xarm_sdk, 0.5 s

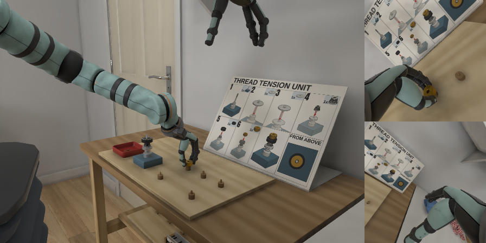R 510 38 382, 0 0 -100, 100 0 0, 81, tips 13 -10 103, 18 89 104, 3 89 105. L 531 321 39, 0 0 -100, -89 -46 0, 19, tips 13 -22 104, 21 -53 105, 6 -54 105. Base. Camera 234 -437 367, 33 91 -24, 94 -35 -1
right.set_servo_cartesian([509.8, 37.6, 382.1, -179.7, -0.1, 90.1])
right.set_gripper_position(850)
right.move_thumb(12.6, -10.3, 103.3)
right.move_index(17.8, 89.0, 104.3)
right.move_middle(3.4, 89.5, 105.3)
left.set_servo_cartesian([531.0, 320.7, 39.3, 179.9, -0.1, -62.7])
left.set_gripper_position(198)
left.move_thumb(12.9, -22.1, 104.1)
left.move_index(20.6, -53.2, 105.3)
left.move_middle(5.6, -53.8, 105.2)
base.move(0.0, 0.0, 0.0)

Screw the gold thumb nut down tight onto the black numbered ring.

right.set_servo_cartesian([509.7, 37.6, 382.2, -179.8, -0.1, 90.1])
left.set_servo_cartesian([527.6, 323.8, 73.8, 179.9, -0.2, -62.7])
left.set_gripper_position(45)
left.move_thumb(13.8, -32.2, 101.5)
left.move_index(19.4, -46.5, 103.5)
left.move_middle(5.6, -48.1, 103.2)
base.move(0.2, -0.1, 0.0)
